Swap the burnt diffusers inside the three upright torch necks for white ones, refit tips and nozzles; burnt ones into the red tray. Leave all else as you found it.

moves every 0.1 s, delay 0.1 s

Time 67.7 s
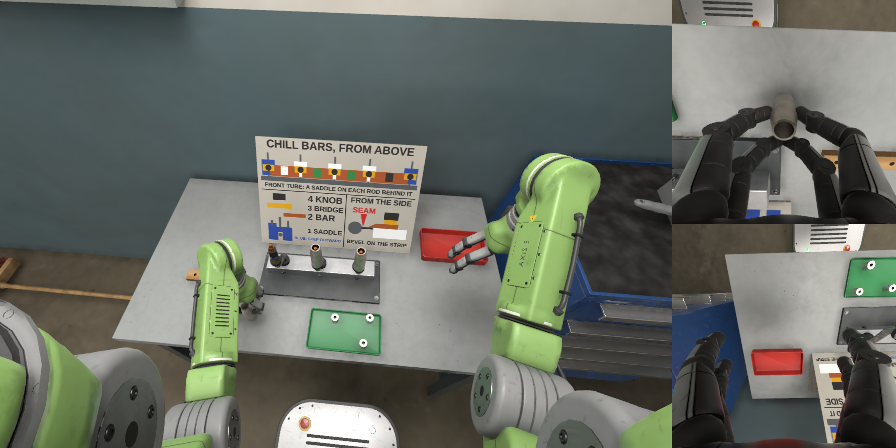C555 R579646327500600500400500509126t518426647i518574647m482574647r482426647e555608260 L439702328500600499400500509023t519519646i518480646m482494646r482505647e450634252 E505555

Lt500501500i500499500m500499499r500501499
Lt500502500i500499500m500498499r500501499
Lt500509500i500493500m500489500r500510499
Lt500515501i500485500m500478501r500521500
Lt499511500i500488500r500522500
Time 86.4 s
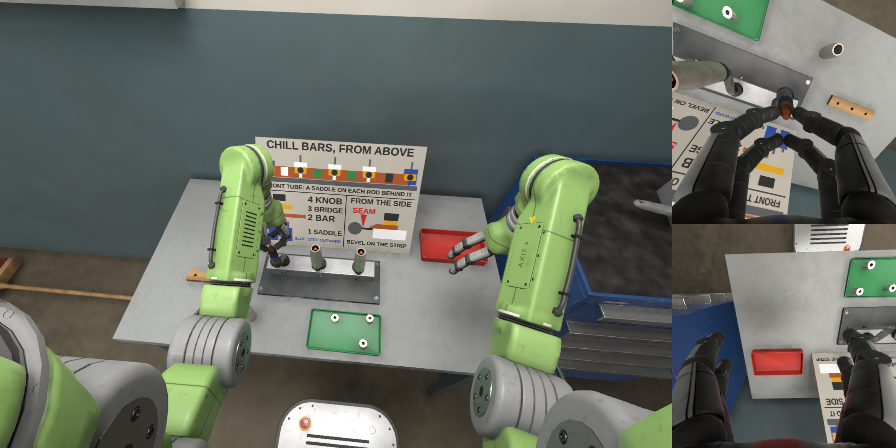C555 R579646327500600500400500509126t518426647i518574647m482574647r482426647e555609259 L458661353500600500403500477013t518516647i518487646m482492646r482508646e452619278 E505555

Lt500504500r500510501
Lt500500501
L500499499500502500500t500498500i500499500
L500499499500505500500
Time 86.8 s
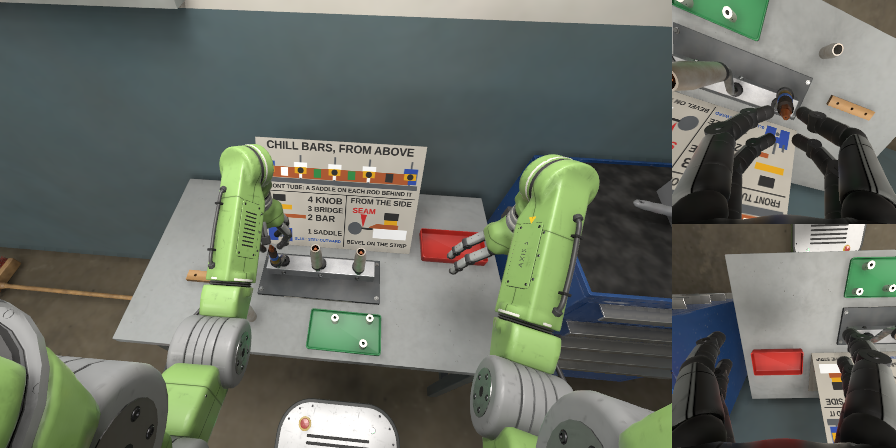C555 R579646327500600500400500509126t518426647i518574647m482574647r482426647e555609259 L458661353500600500403500477024t518520647i518481647m482482647r482518646e452619278 E505555

L500499498500508500500m500499500
L501500498500511500500
L501500499500514500500
L501499499500514500500
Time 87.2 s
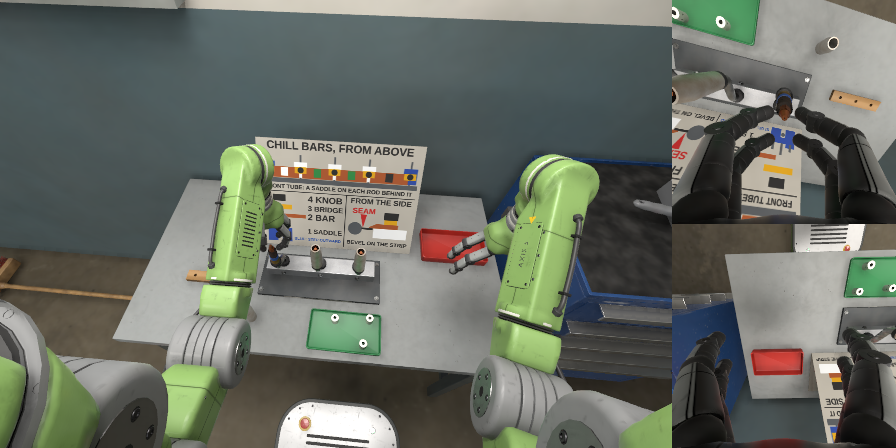C555 R579646327500600500400500509126t518426647i518574647m482574647r482426647e555609259 L458661353500600500400500491022t518519646i518481647m482481647r482519646e452619278 E505555

L501499499500513500500
L500500499500510500500
L500500499500506500500
hold
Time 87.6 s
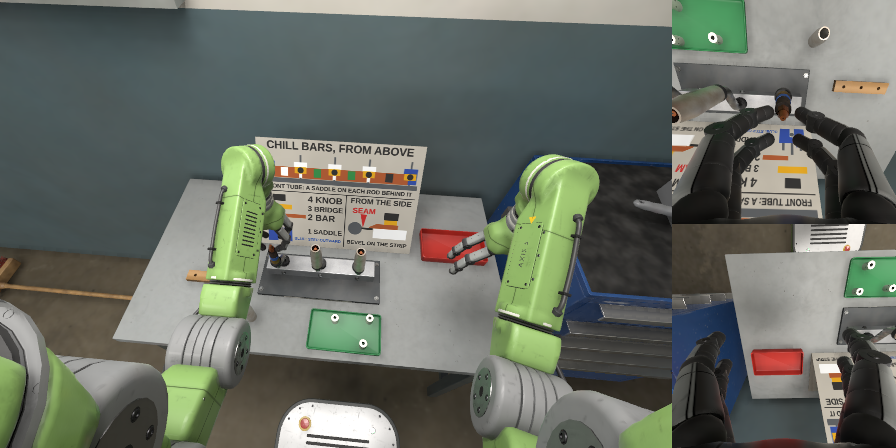C555 R579646327500600500400500509126t518426647i518574647m482574647r482426647e555609259 L459661353500600500400500508022t518519646i518481647m482481647r482519646e452618278 E505555

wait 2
L500499498t500499500i500502500m500501500r500499500
Lt500492497i500512496m500512496r500488496
L501499498t500498500i500502500m500502500r500498500
Lt500497501i500503501m500503501r500497501
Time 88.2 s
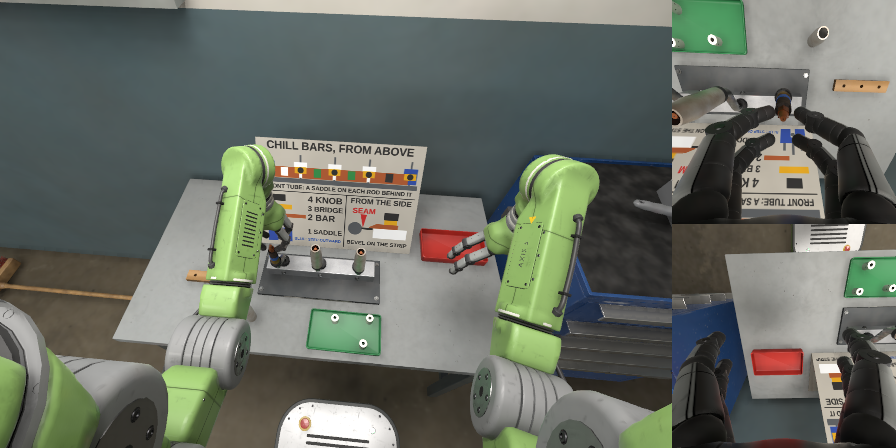C555 R579646327500600500400500509126t518426647i518574647m482574647r482426647e555609259 L459661353500600500400500509017t518517646i518484646m482484646r482516646e452618278 E505555

Lt500499502i500497501m500501502r500499502
Lt500496501m500504501r500497501
Lt500495500m500505500r500495500
Lt500500499m500506500r500495500
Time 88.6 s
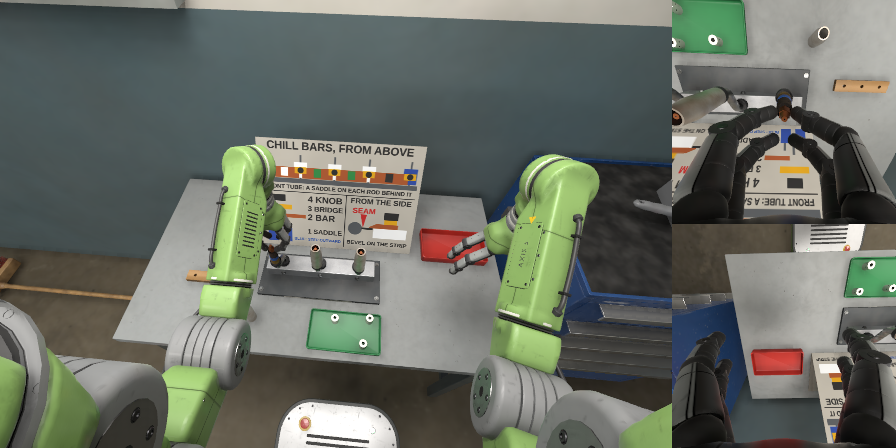C555 R579646327500600500400500509126t518426647i518574647m482574647r482426647e555609259 L459661352500600500400500509014t518514647i518484647m482488647r482512647e452618278 E505555

Lm500506500r500494500
Lm500505500r500495500
Lt500484494i500519492m500518490r500482490
Lt500472486i500536480m500534476r500466476
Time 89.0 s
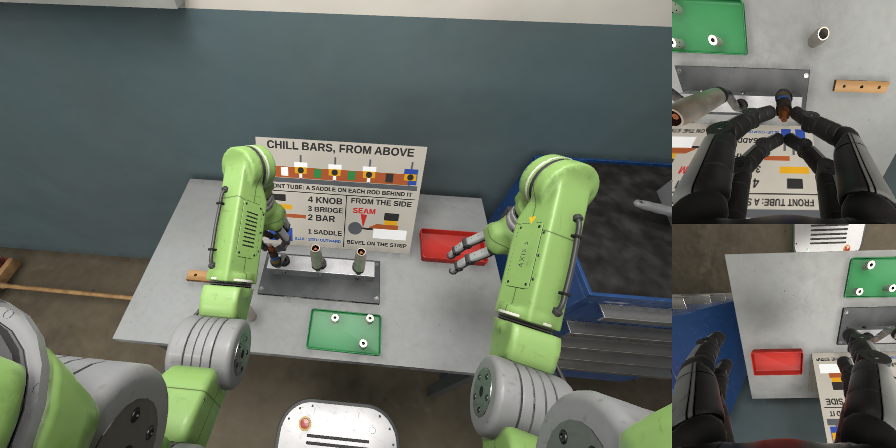C555 R579646327500600500400500509126t518426647i518574647m482574647r482426647e555609259 L459661352500600500400500509015t518514646i518483646m482493647r482507647e453618278 E505555

Lt500465478i500542470m500542463r500458464
L500499499
Li500542470m500541465
L500498499500498499500r500459466
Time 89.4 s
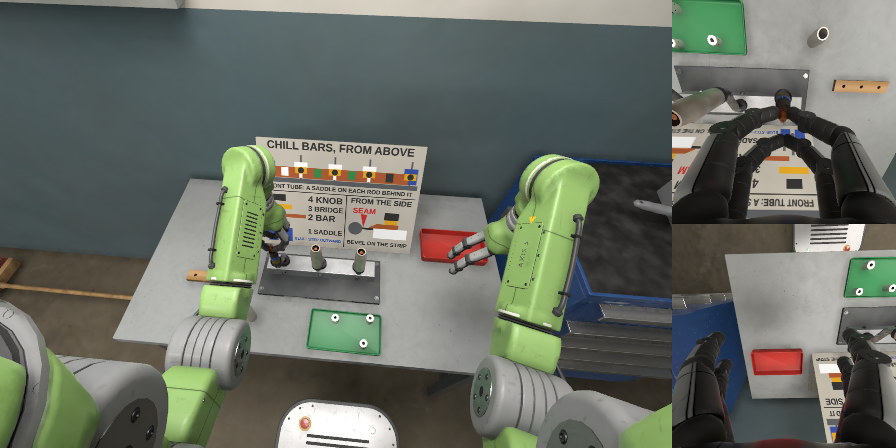C555 R580646327500600500400500509126t518426647i518574647m482574647r482426647e555609259 L459661352500600500400500509007t518510646i518487645m482496645r482505645e453618278 E505555

L500498499500496499500
L500498500500494500500
L500498500500493500500
L500498500500492500500
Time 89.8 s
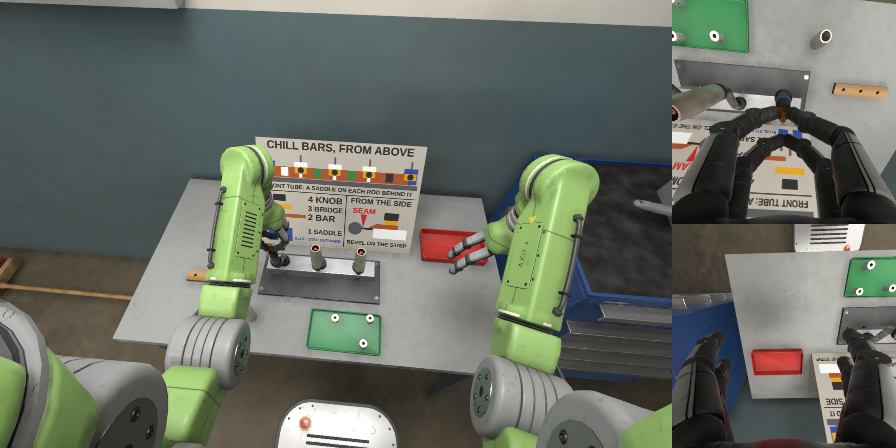C555 R580646327500600500400500509126t518426647i518574647m482574647r482426647e555609259 L459661352500600500400500502007t518510646i518487645m482496645r482505645e452618278 E505555

L500499500501491500500
L499499500501491500500
L499499500500491500500
L500499500500492500500
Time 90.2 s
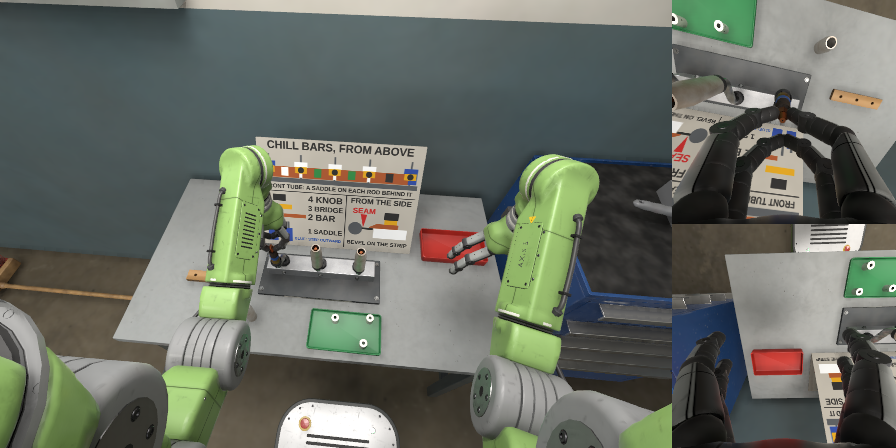C555 R580646327500600500400500509126t518426647i518574647m482574647r482426647e555609260 L458661352500600500401500490006t517509646i518487645m482496645r482505645e452619278 E505555

L500498500500495500500
L500498501500497500500
hold
hold
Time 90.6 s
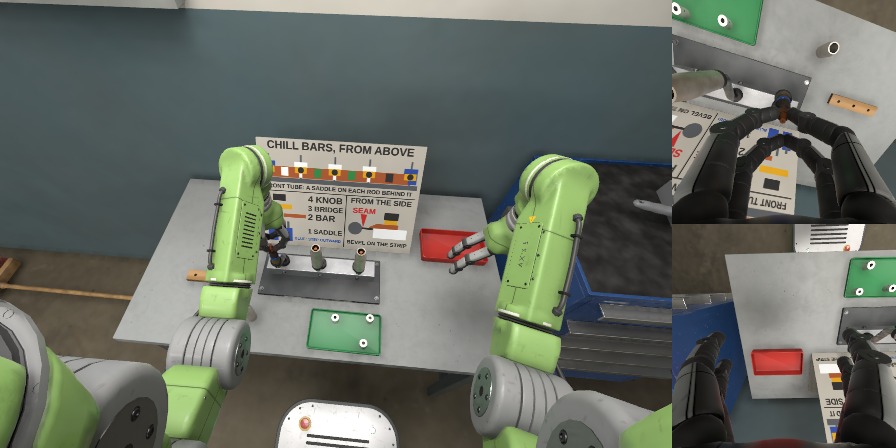C555 R580646327500600500400500509126t518426647i518574647m482574647r482426647e555609260 L458661352500600500401500483006t517510646i518488645m482496645r482505645e452619278 E505555

hold
hold
L500499502
L500499503
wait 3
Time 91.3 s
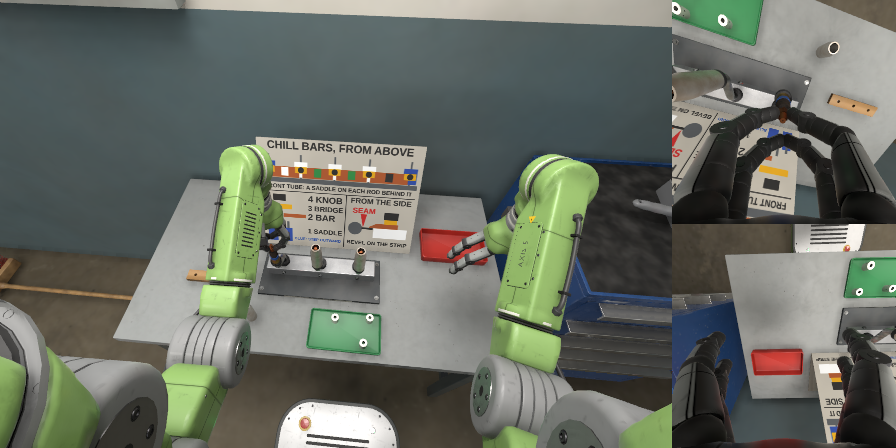C555 R580646328500600501400500509126t518426647i518574647m482574647r482426647e555609260 L458661353500600500401500483006t517510646i518488645m482496645r482505645e452619279 E505555

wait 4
L500499502501498500500
L500499502501496500500
L499499502500493500500t502468479i499542470
L499499502500491500500i499542471
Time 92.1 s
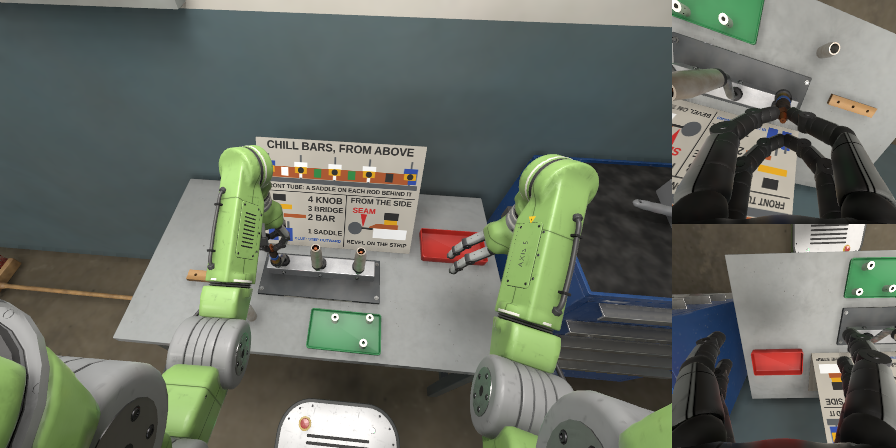C555 R580646328500600500400500509126t518426647i518574647m482574647r482426647e555609260 L458661353500600500402500481006t517510646i518488645m482496645r482505645e452620279 E505555

L499499502501491500500i499542470
L499499502501491500500t500468479i499542471
L499499502500491500500i499541471
L499499502500491500500i499541471
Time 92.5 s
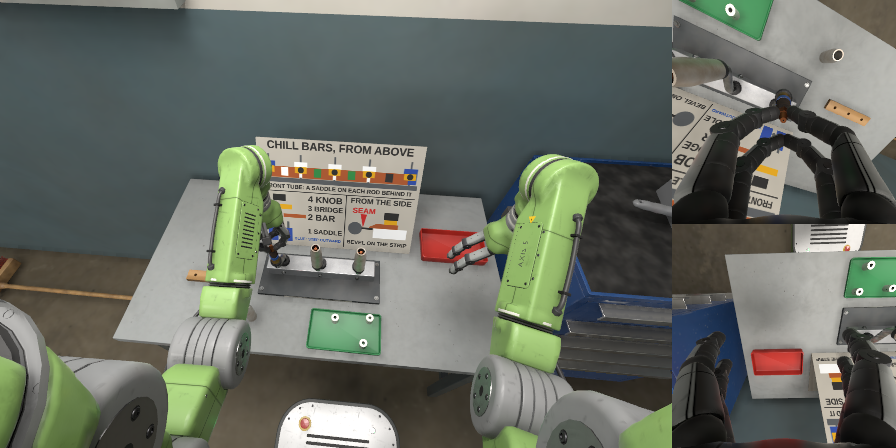C555 R580646328500600500400500509126t518426647i518574647m482574647r482426647e555609260 L457661353500600500405500469006t519510646i518488645m482496645r482505645e452620279 E505555

L499499502501492500500
L499499502501494500500
hold
hold
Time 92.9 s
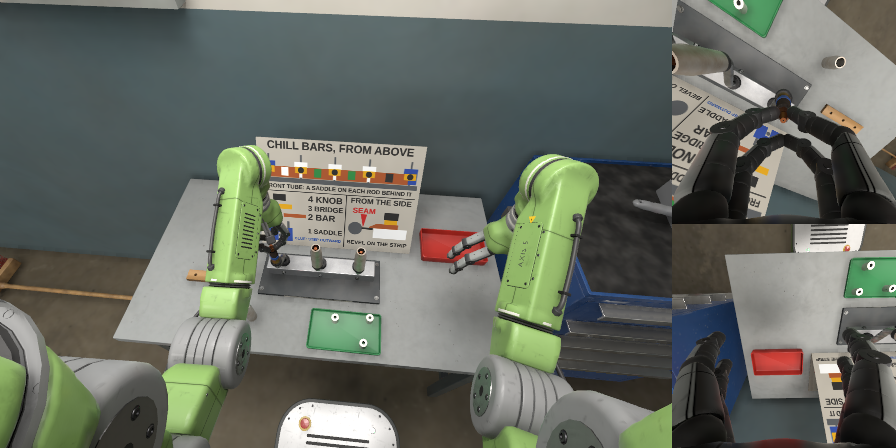C555 R580646328500600500400500509126t518426647i518574647m482574647r482426647e555609260 L457661353500600500409500459006t519510646i518488645m482496645r482505645e452621279 E505555

hold
hold
hold
L500500500500500500500
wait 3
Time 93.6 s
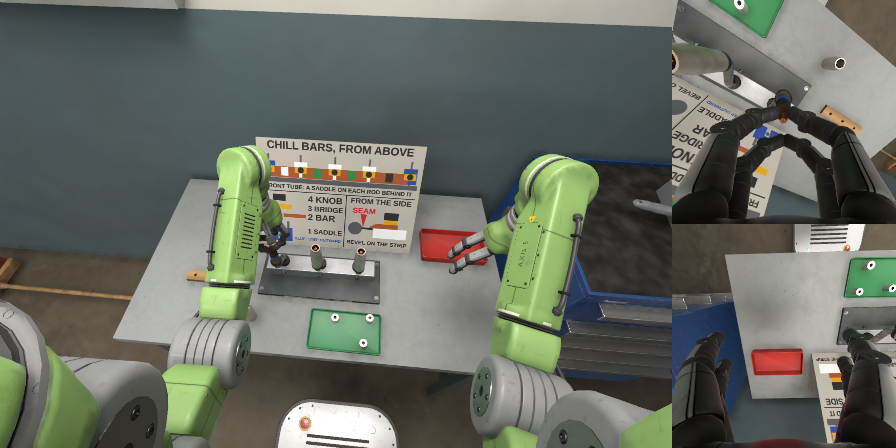C555 R580646328500600500400500509126t518426647i518574647m482574647r482426647e555609260 L457661352500600500409500459006t518510646i518488645m482496645r482505645e452621278 E505555

Lt500479489i499528485m500528482r500472482
Lt500496499i500505499m500505498r500495498
Lt500501500i500499500m500499500r500501500
Lt500501500i500499500m500499500r500501500
Lt500501499i500498499m500499499r500501499
Lt500501499m500499499r500501499
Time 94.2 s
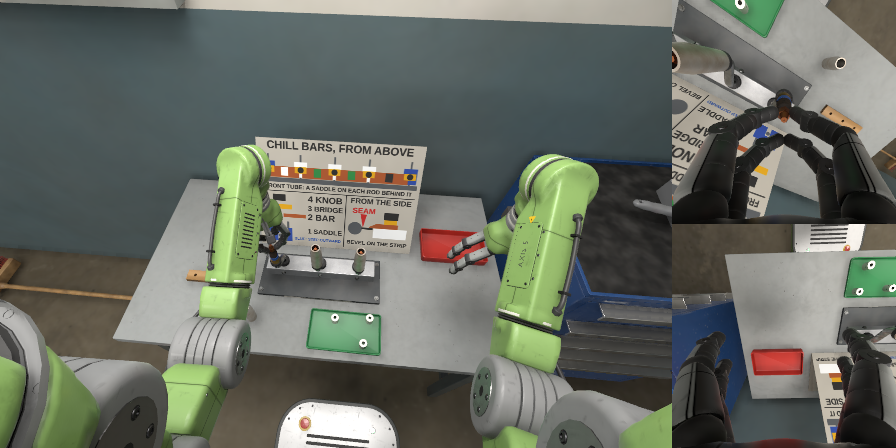C555 R579646327500600500400500509126t518426647i518574647m482574647r482426647e555609260 L457661352500600500409500459011t518513647i518486645m482493646r482507646e452621278 E505555

Lt500507499i500492500m500490500r500510500
Lt500508500i500491501m500488501r500511501
Li500494502r500510501
Lt500501501i500499502
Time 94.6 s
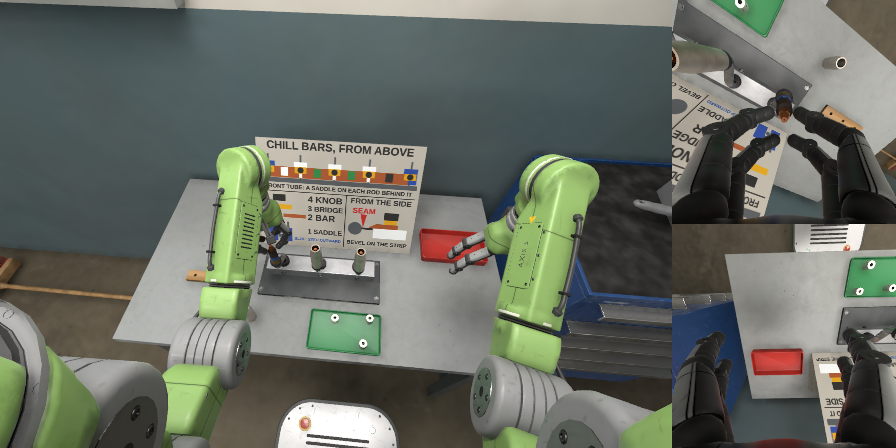C555 R579646327500600500400500509126t518426647i518574647m482574647r482426647e555609259 L457661352500600500409500459024t518519646i518480645m482486646r482514646e452621278 E505555

hold
Li500503500m500499500
Lm500499500
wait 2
L499499500500502500500
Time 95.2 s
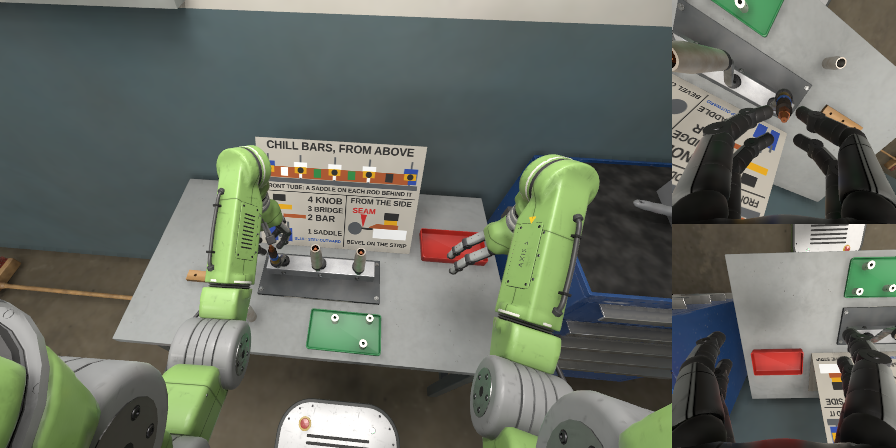C555 R579646327500600500400500509126t518426647i518574647m482574647r482426647e555609259 L457661352500600500409500458024t518520647i518480647m482480647r482520646e452621278 E505555

L499499501500505500500
L500499501501509500500
L502499500501512500500
L503499499500515500500
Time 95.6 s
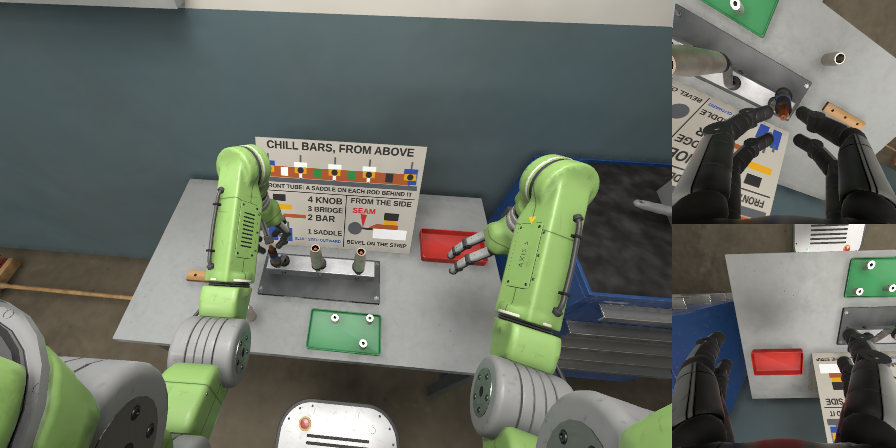C555 R579646327500600500400500509126t518426647i518574647m482574647r482426647e555609259 L457661353500600500406500466024t518520647i518480647m482480647r482520646e452620278 E505555

L503499499500517500500
L503499500500518500500
L503500499500519500500
L503499499500519500500
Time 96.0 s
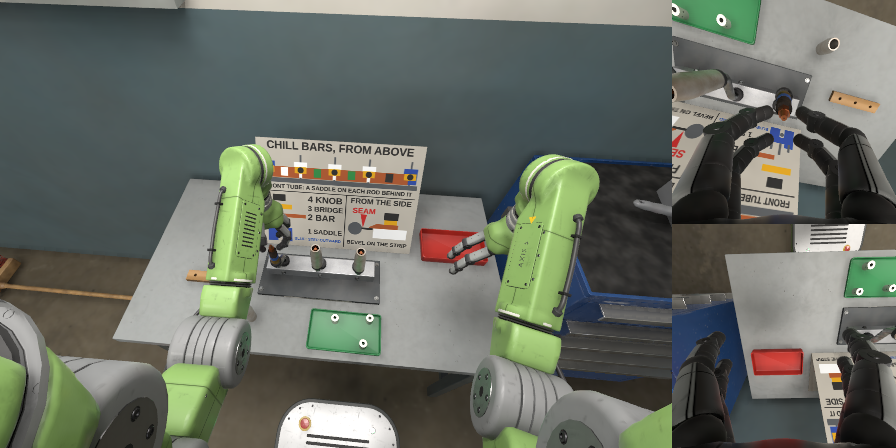C555 R579646327500600500400500509126t518426647i518574647m482574647r482426647e555609259 L458661353500600500401500490024t518520647i518480647m482480647r482520646e452619278 E505555

L503499499500519500500
L502500499500519500500
L502500499500518500500
L502499499500518500500
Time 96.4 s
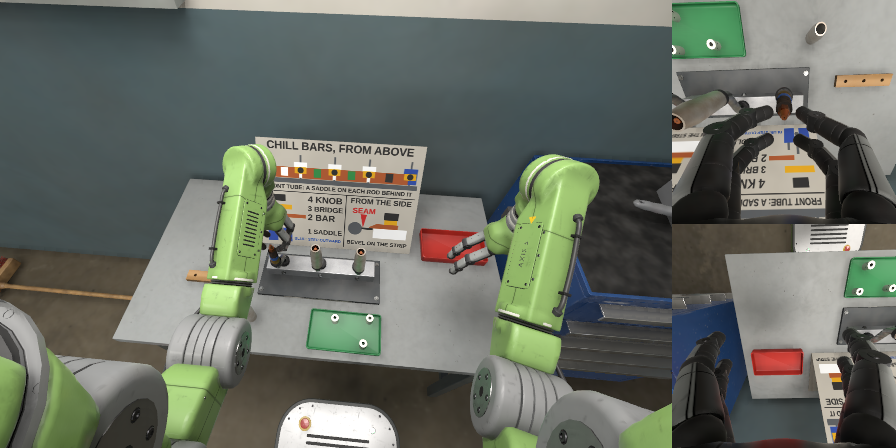C555 R579646327500600500400500509126t518426647i518574647m482574647r482426647e555609259 L460661353500600500402500519024t518520647i518480647m482480647r482520646e453618278 E505555

L502499498500519500500
L503499498500519500500
L503499498500518499500
L502499497500518499500
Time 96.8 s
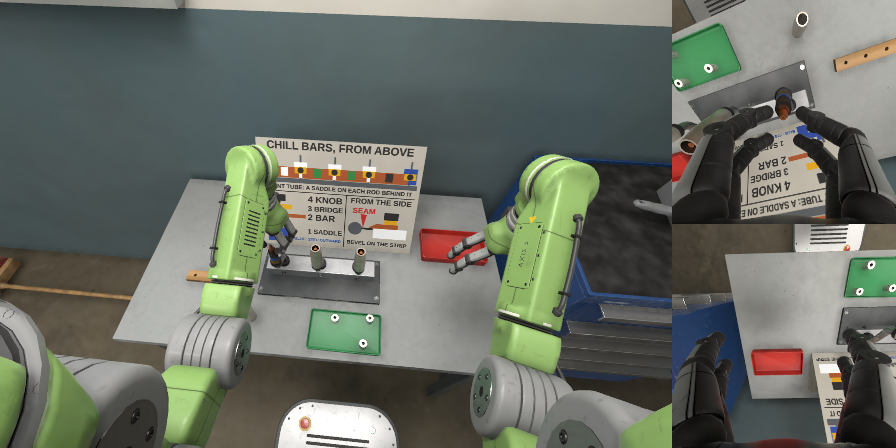C555 R579646327500600500400500509126t518426647i518574647m482574647r482426647e555609259 L461661353500600500411500546024t518520647i518480647m482480647r482520646e453617278 E505555

L502499497501519500500
L502499497501519500500
L502499497500518500500
L501500497500518500500
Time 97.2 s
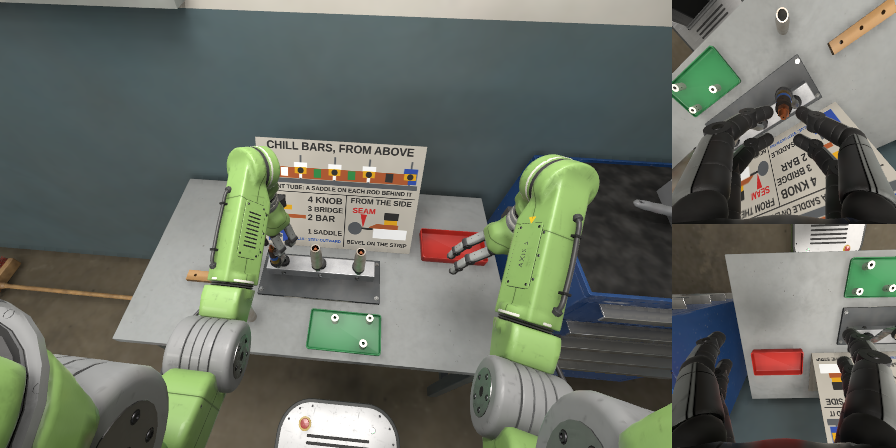C555 R579646327500600500400500509126t518426647i518574647m482574647r482426647e555609259 L462661352501600500428500569024t518520647i518480647m482480647r482520646e453616277 E505555

L501500497500519500500
L501499496500519500500
L502500496500518500500
L501500496500518500500
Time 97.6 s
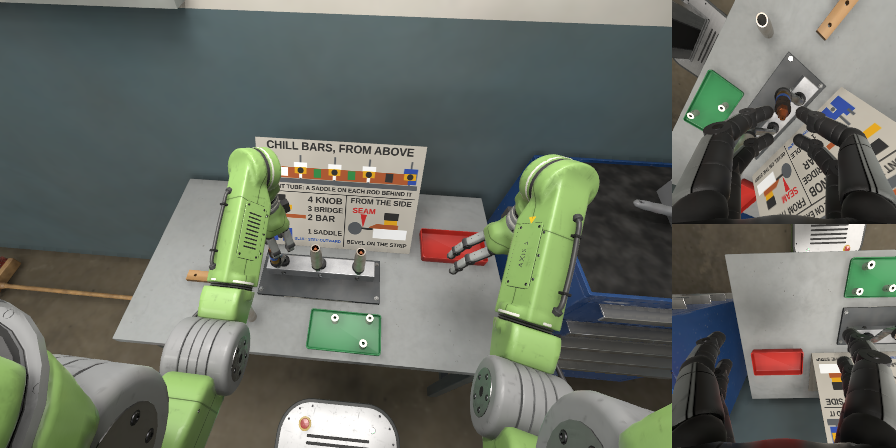C555 R579646327500600500400500509126t518426647i518574647m482574647r482426647e555609259 L463661351500600500450500587024t518520647i518480647m482480647r482520646e453614275 E505555

L500499497500519500500
L500499497500518500500
L501499496500518500500
L501500496500519500500
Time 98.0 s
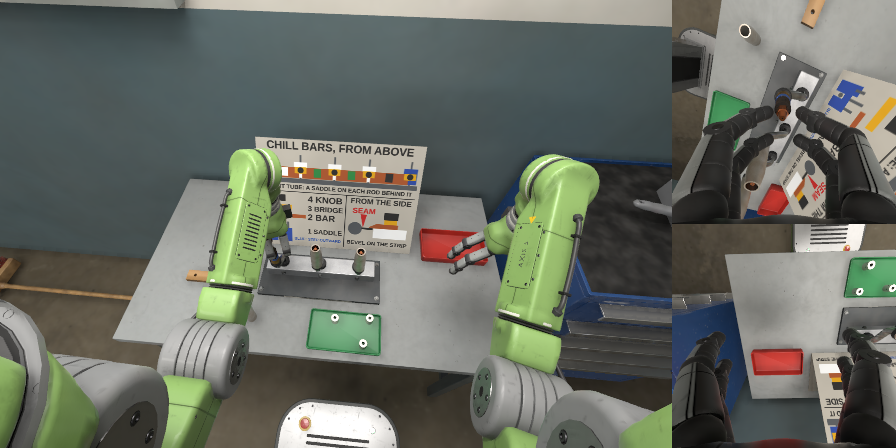C555 R579646327500600500400500509126t518426647i518574647m482574647r482426647e555609259 L463661350500600500476500597024t518520647i518480647m482480647r482520646e453613275 E505555

L500500496500519500500
L499500496500518500500
L499499496500518500500
L499498496500518500500
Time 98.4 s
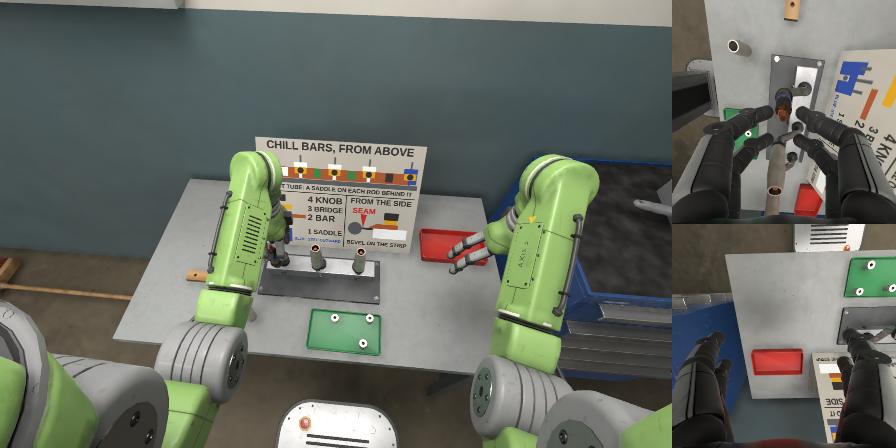C555 R579646327500600500400500509126t518426647i518574647m482574647r482426647e555609259 L463661348500600499505501600024t518520647i518480647m482480647r482520646e453612273 E505555

L499499496500519500500
L499500496500519500500e499502498
Re500500501 L498500497501518500500e500506499
L498499497500518500500e499503499
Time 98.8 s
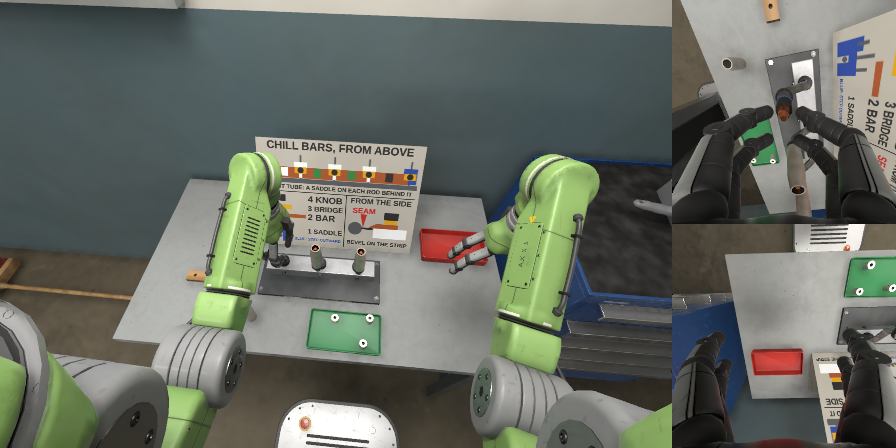C555 R579646327500600500400500509126t518426647i518574647m482574647r482426647e555609259 L463660347500600499533501594024t518520647i518480647m482480647r482520646e453611272 E505555

L498499497500519500500
L498500496500519500500
L498500496500518500500
L498499497500518500500
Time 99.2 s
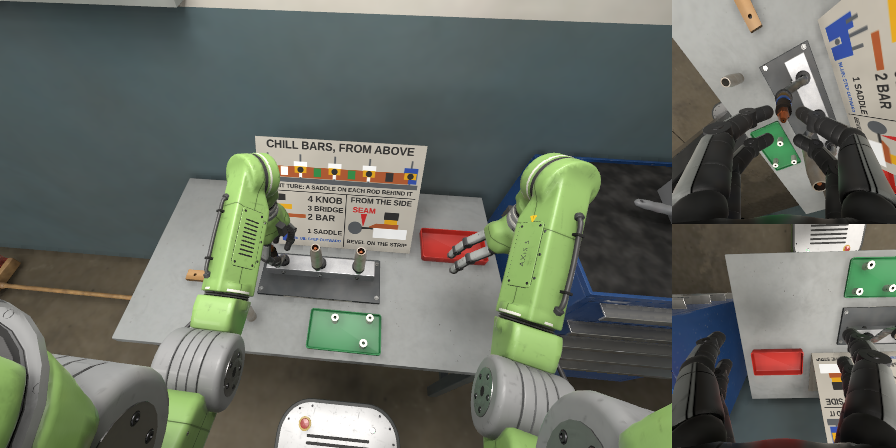C555 R579645327500600500400500509126t518426647i518574647m482574647r482426647e555608259 L462660346500600500558500581024t518520647i518480647m482480647r482520646e453611271 E505555

L498500496500519500500
L498500497500519500500
L498499498500518500500
L497498498500518500500
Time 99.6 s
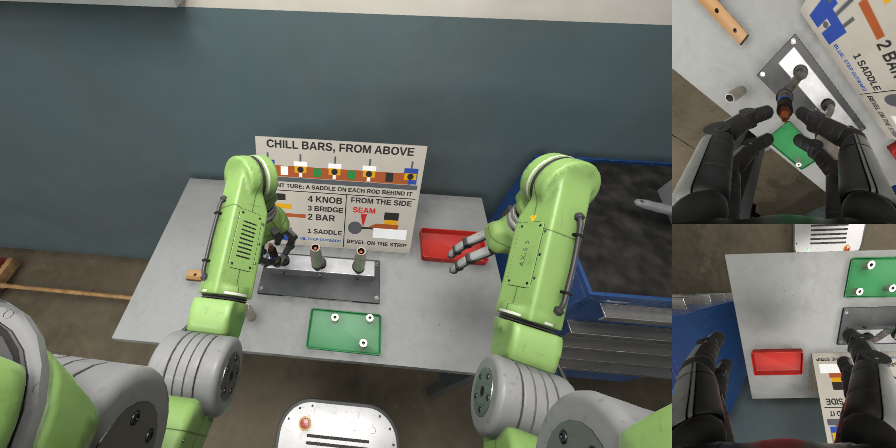C555 R579645327500600500400500509126t518426647i518574647m482574647r482426647e555608259 L461660345500600500579500561024t518520647i518480647m482480647r482520646e452610270 E505555

L497499497500518500500
L497500498500516500500
L498499499500513500500
L498500499500510500500
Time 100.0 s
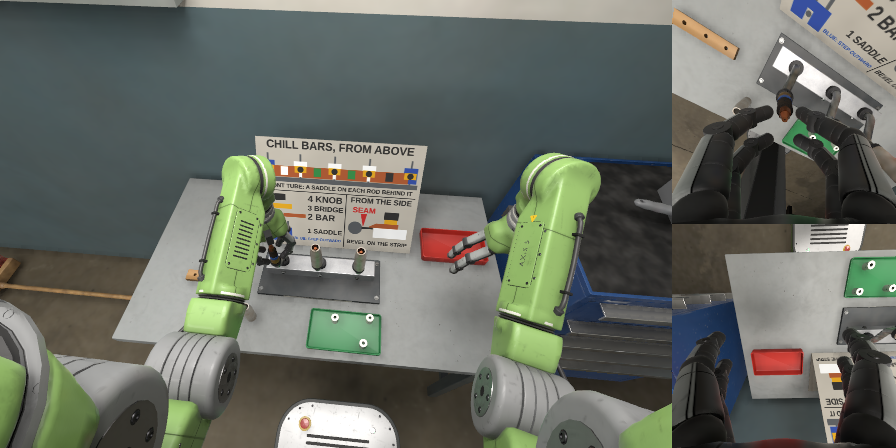C555 R579645327500600500400500509126t518426647i518574647m482574647r482426647e555608259 L460660344500600500592500538024t518520647i518480647m482480647r482520646e452608269 E505555

L498500499500507500500
Le500518502
L500499499
hold
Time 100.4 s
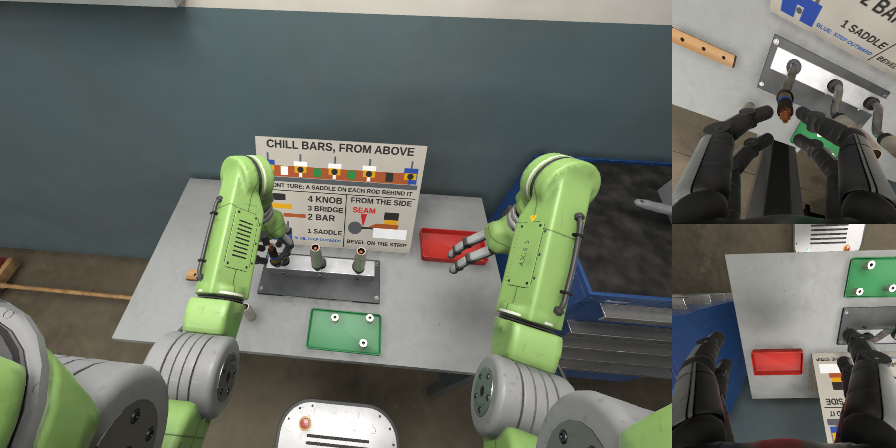C555 R579645327500600500400500509126t518426647i518574647m482574647r482426647e555608259 L459660344500600499596501528024t518520647i518480647m482480647r482520646e452608269 E505555

hold
L500500498
L500500497t500497500i500503500m500503500r500498500
Re500499501 L500500497t500496499i500506499m500506499r500495499e500506499
L501500498t500485494i500521491m500521491r500479492e500507500
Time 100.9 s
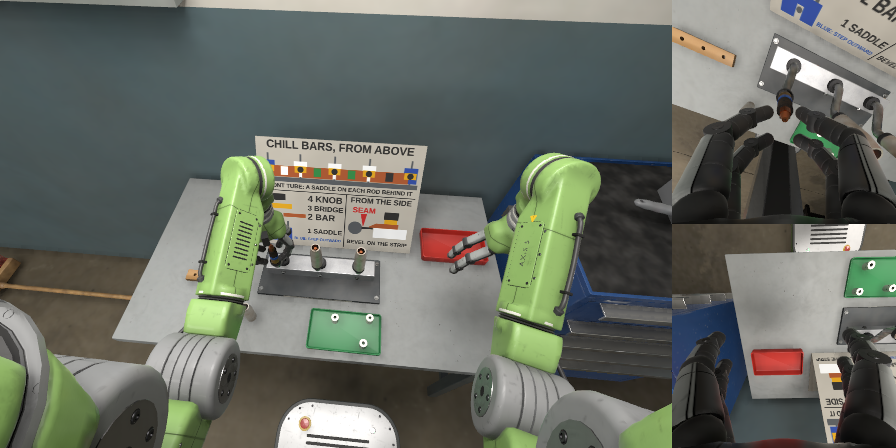C555 R579645327500600500400500509126t518426647i518574647m482574647r482426647e555608259 L460660344500600499596501528023t518519647i518481647m482481647r482519646e452609268 E505555

Lt500499500i500502500m500501500r500499500
Lt500492497i500512495m500510496r500490496
Lt500488495i500519492m500512495r500488495
Lt500479489i500530482m500526485r500475485
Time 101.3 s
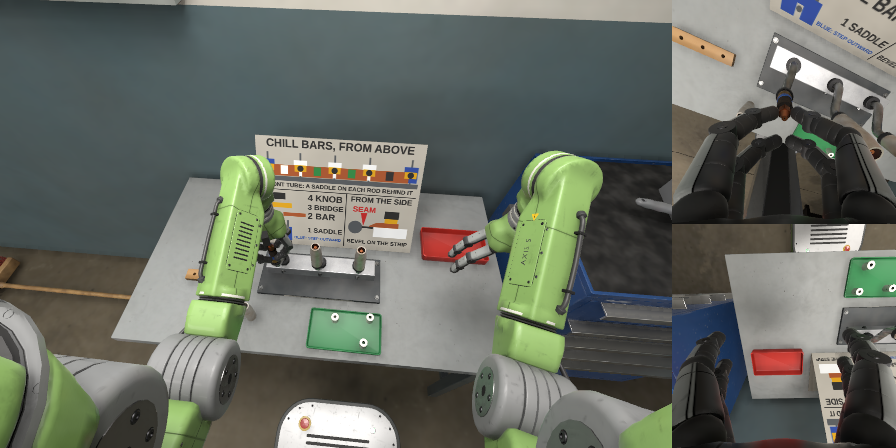C555 R579644327500600500400500509126t518426647i518574647m482574647r482426647e555607259 L460659344500600499596500528011t518514645i518487645m482491644r482510644e452610268 E505555

Lt500472483i500540472m500532477r500468477
Lt500471482i500540471m500532476r500468476
Lt500470482i500542470m500533475r500467476
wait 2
Lt500473484i500539473m500531478r500469479
Lt500478489i500533481m500524486r500476486
Lt500484493i500525488m500516492r500484492
Lt500488495i500520491m500512495r500488495
Li500521490m500512494
L500500499500499500500
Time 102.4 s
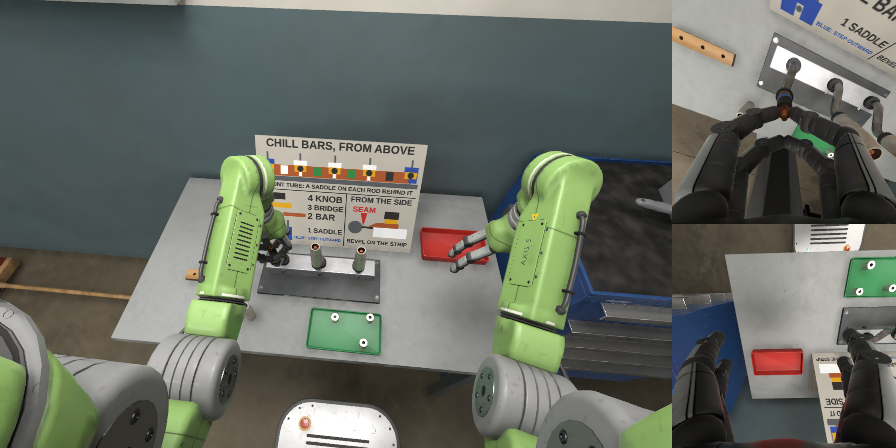C555 R579644327500600500400500509126t518426647i518574647m482574647r482426647e555607259 L460659344500600499596501528008t518512645i518488645m482495643r482506643e452610268 E505555

L501500499500497500500
L501500499500493500500t500486493i500522489m500514492r500486492
L502500500500489500500
L503499500500486500500t500483492i500525486m500517490r500483490
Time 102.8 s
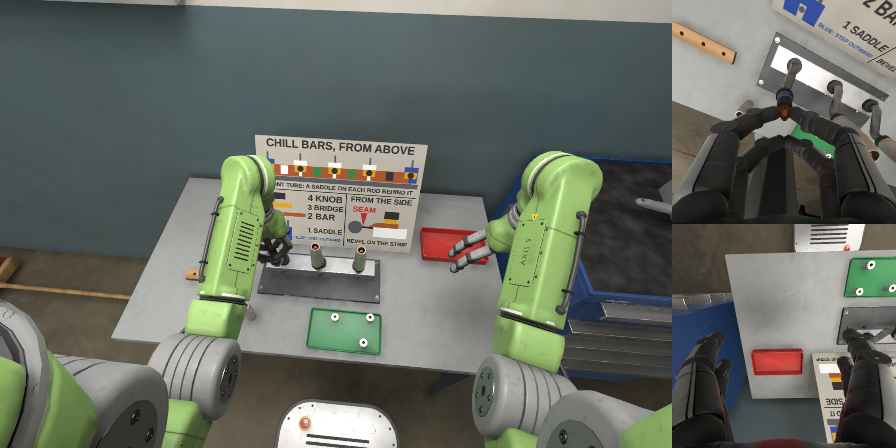C555 R579645327500600500400500509126t518426647i518574647m482574647r482426647e555607259 L460659344500600499594501534008t518512645i518488645m482495643r482506643e452610269 E505555

L503499500500484499500i500526486m500518490r500482490
L503499500500482499500t500480490i500531482m500522486r500478487
L503499500500481500500t500477487i500535478m500526483r500474483
L502499500501481500500t500475486i500537476m500528481r500472481
